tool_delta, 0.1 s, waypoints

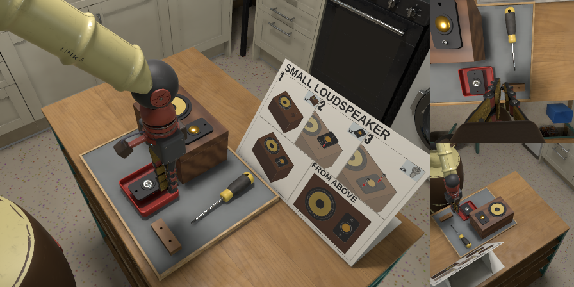R -102 665 486, 0 100 -1, 59 -1 -80, 7. Camera 803, 0 74 67, 100 0 0

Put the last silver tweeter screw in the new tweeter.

R537478460501500501493
